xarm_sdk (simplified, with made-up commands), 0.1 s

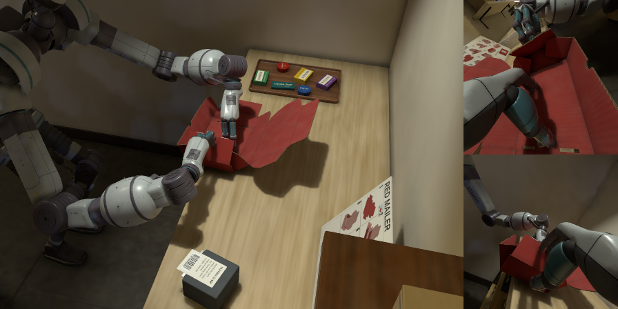R 747 -159 896, 7 67 -73, 8 73 68, 70, tips 22 12 153, 30 103 155, 6 103 155. L 780 55 820, 2 -2 -100, -27 96 -3, 119, tips 22 13 151, 30 -129 154, 6 -132 154. Base. Camera 1090 -1298 1979, -16 72 -67, 97 23 2
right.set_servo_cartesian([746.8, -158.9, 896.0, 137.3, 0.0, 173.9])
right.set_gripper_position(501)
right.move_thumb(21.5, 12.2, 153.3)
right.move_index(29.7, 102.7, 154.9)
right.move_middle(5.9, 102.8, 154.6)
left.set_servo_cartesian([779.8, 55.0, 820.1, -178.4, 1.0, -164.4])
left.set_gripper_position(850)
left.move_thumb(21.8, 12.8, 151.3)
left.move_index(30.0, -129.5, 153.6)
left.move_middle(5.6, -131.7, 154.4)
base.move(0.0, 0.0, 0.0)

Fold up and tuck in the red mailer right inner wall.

right.set_servo_cartesian([752.3, -123.9, 889.1, 139.2, 0.1, 173.3])
right.set_gripper_position(497)
right.move_thumb(21.5, 14.8, 153.3)
right.move_index(30.1, 101.7, 154.9)
right.move_middle(5.9, 101.3, 154.6)
left.set_servo_cartesian([780.4, 54.6, 803.5, -180.1, 0.1, -164.1])
left.set_gripper_position(769)
left.move_thumb(23.4, 8.0, 152.6)
left.move_index(29.6, -130.2, 153.0)
left.move_middle(4.1, -125.3, 156.8)
